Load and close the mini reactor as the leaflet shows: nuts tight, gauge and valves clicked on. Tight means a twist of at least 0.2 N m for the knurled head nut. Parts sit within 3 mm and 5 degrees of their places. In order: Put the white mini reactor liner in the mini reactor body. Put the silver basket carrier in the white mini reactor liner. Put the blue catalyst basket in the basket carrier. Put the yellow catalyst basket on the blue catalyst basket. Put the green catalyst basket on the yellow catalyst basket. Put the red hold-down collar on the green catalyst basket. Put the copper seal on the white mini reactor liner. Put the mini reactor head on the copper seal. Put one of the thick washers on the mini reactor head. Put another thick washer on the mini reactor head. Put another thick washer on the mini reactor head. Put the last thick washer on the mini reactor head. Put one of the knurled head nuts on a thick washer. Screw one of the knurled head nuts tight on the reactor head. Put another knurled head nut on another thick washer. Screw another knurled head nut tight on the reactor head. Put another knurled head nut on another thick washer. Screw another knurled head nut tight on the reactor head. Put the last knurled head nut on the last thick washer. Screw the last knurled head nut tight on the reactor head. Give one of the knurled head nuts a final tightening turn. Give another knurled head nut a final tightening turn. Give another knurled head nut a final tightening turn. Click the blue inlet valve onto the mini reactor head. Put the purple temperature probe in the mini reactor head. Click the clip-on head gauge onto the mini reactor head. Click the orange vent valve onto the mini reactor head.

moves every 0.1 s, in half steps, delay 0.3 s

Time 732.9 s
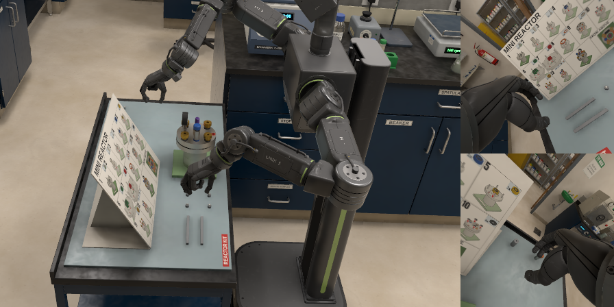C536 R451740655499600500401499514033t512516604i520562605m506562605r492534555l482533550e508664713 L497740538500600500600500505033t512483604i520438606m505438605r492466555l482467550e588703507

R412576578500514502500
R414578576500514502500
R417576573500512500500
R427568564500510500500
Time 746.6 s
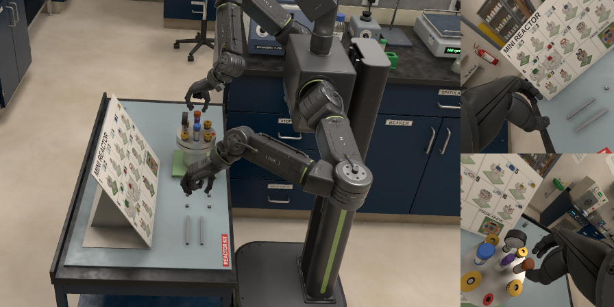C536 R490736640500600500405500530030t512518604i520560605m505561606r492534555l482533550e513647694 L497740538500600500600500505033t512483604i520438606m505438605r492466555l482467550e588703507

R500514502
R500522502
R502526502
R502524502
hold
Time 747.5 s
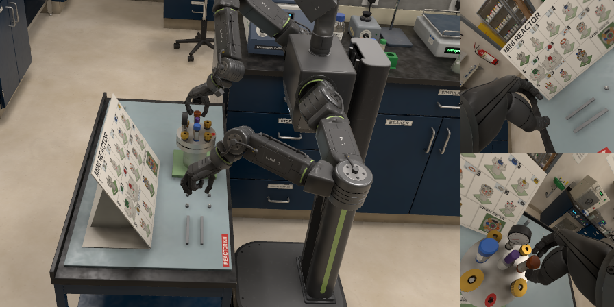C536 R490741640500600500405500530030t512518604i520560605m505561606r492534556l482533550e511649692 L497740538500600500600500505033t512483604i520438606m505438605r492466555l482467550e588703507

Ri500495500m500495500
Rt500504500i500495500m500496500
Rt500499500i500495500m500495500
Rt500501500i500499500m500499500
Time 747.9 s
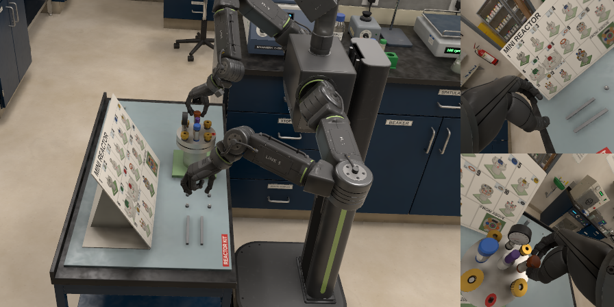C536 R490741640500600500405500530022t512522604i520556605m505556605r492534556l482533550e511650692 L497740538500600500600500505033t512483604i520438606m505438605r492466555l482467550e588703507

Rt501505499i500499499m500498499r500500498l500500499
Rm500499499l500500498
Rt501506499i500497499m500497499r500500497
Rt500505499l500500498
hold
Rr500501498l500501498
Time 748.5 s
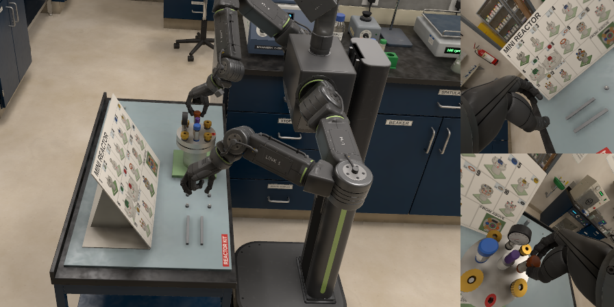C536 R490741641500600500405500530019t513522604i520554605m505554605r492534554l482533549e511650692 L497740538500600500600500505033t512483604i520438606m505438605r492466555l482467550e588703507

hold
hold
R502496502
R502492502
R502488502
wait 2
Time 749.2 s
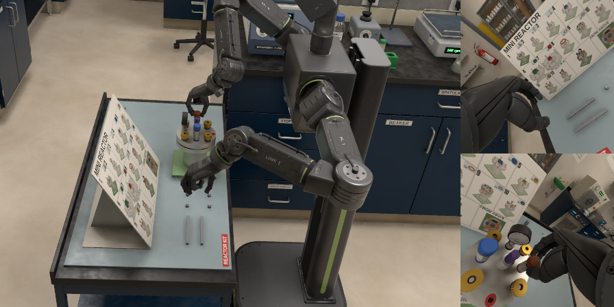C536 R490741641500600500405500530019t513523604i520554605m506554606r492534551l482534546e511650692 L497740538500600500600500505033t512483604i520438606m505438605r492466555l482467550e588703507

hold
hold
Rt500504499i499498500m500497499
Rt500501500i500499500m500499500
Rt500499500i500501500m500501500
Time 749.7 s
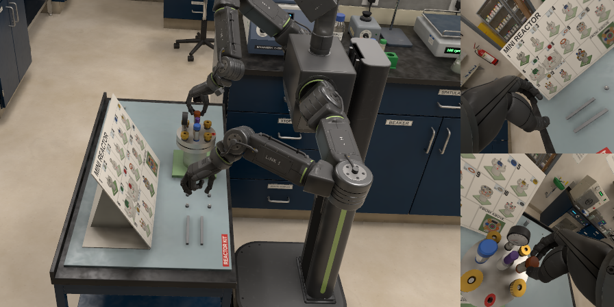C536 R490740640500600500405500530019t513522604i520554606m506554606r492534551l482534546e512649693 L497740538500600500600500505033t512483604i520438606m505438605r492466555l482467550e588703507

Rt500499500i500501500m500501500
Rt500498500i500502500m500502500
Rt500497500i500503500m500503500
Rt500495500i500506500m500507500r500500501l500500501
Rt500497500m500505500r500500502
Rm500503499r500499502l500500501
Rr500499502l500500501
Ri500501500r500500502l500500501
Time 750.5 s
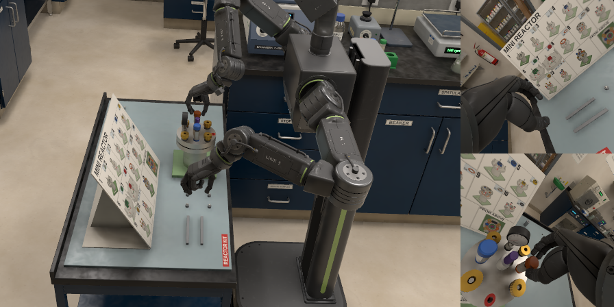C536 R490740640500600500405500530027t512519605i520558606m506559606r492534551l482534546e512649693 L497740538500600500600500505033t512483604i520438606m505438605r492466555l482467550e588703507

Rr500500502l500500501
R502496504l500500501
R503482508l501499502
R502468518500498500500
R501466542500496500500e526478552
R500472570500492500500t500498500i500502500m500502500e533480579
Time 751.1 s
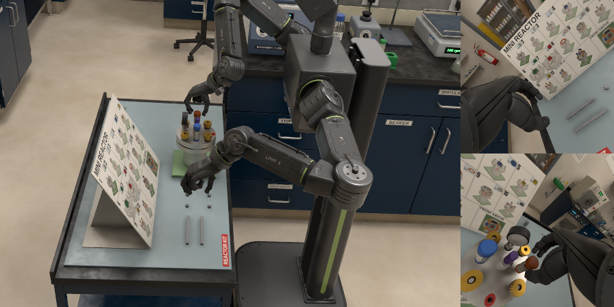C536 R490740640500600500405500530032t512517605i520562606m506562605r492534555l482534548e512649693 L497740538500600500600500505033t512483604i520438606m505438605r492466555l482467550e588703507

R499480603500488500500t500492500i500508500m500508500e540488612
R498486625500484500500t500487500i500513500m500513500e553500639
R497490639500484500500t500489500e566518660
R497494643500482500500e574554681
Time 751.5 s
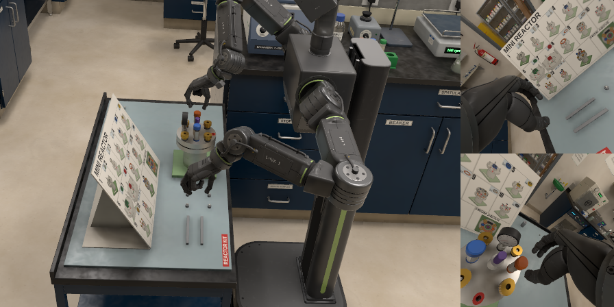C536 R490735646500600500404500529033t512517605i520562606m506563605r492534555l482533550e515646700 L497740538500600500600500505033t512483604i520438606m505438605r492466555l482467550e588703507

R499498643500482500500e585598694
R499504643500482500500e604638694
R500508645500484500500e624668678
R498512645502484500500e641682650
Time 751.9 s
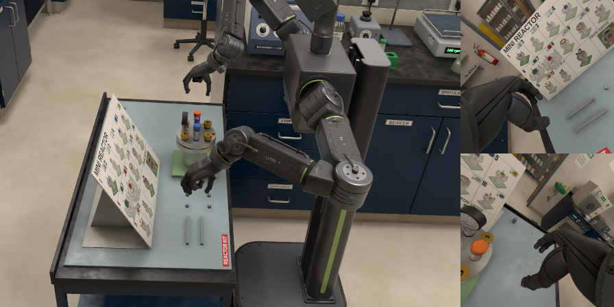C536 R489733666500600499402500520058t512504605i520575606m506575605r492534555l482533550e525648725 L497740538500600500600500505033t512483604i520438606m505438605r492466555l482467550e588703507

R498516647502484500500e651688612
R498520647502482502500
R500522645502484502500
R501524637502484502500e627602520
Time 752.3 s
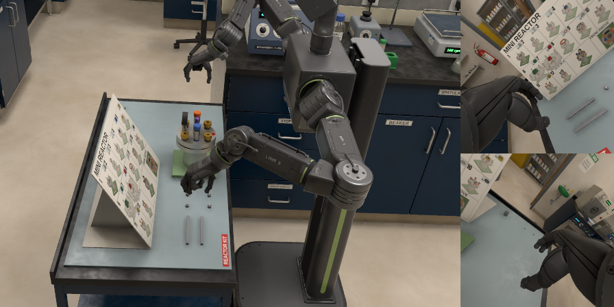C536 R488734689500600499400500510059t512503605i520575606m506575605r492534555l482533550e543672755 L497740538500600500600500505033t512483604i520438606m505438605r492466555l482467550e588703507

R501522617502486500500e597562508
R500520591502490500500e566534501
R500512558
R501506530502496502500
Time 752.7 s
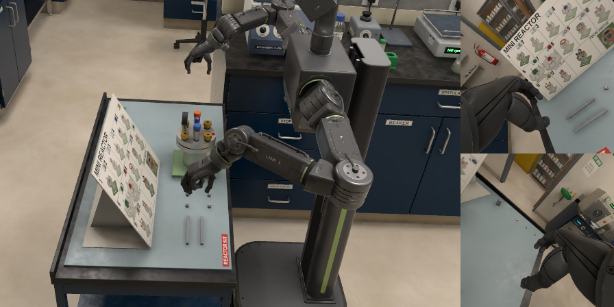C536 R488737711500600499400500500059t512503605i520575606m506575605r492534555l482533550e566697764 L497740538500600500600500505033t512483604i520438606m505438605r492466555l482467550e588703507

hold
hold
R502498500
hold
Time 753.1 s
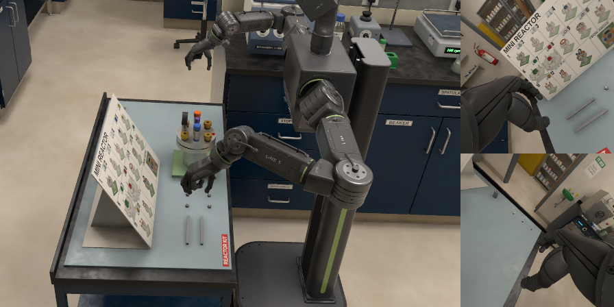C536 R487740723500600499400500495059t512503605i520575606m506575605r492534555l482533550e575701764 L497740538500600500600500505033t512483604i520438606m505438605r492466555l482467550e588702507

hold
hold
R502498496
hold
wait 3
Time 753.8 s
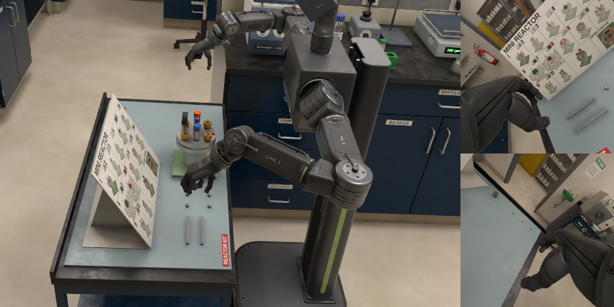C536 R487740723500600500400500495059t512503605i520575606m506575605r492534555l482533550e575702764 L497740538500600500600500505033t512483604i520438606m505438605r492466555l482467550e588702507

hold
hold
hold
hold
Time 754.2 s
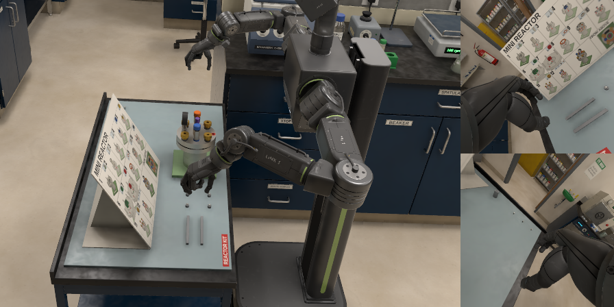C536 R487740723500600500400500495059t512503605i520575606m506575605r492534555l482533550e575701764 L497740538500600500600500505033t512483604i520438606m505438605r492466555l482467550e588702507

hold
hold
hold
hold
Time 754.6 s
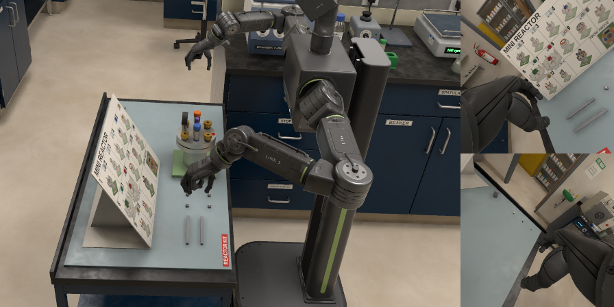C536 R487740723500600500400500495059t512503605i520575606m506575605r492534555l482533550e575701764 L497740538500600500600500505033t512483604i520438606m505438605r492466555l482467550e588702507

done
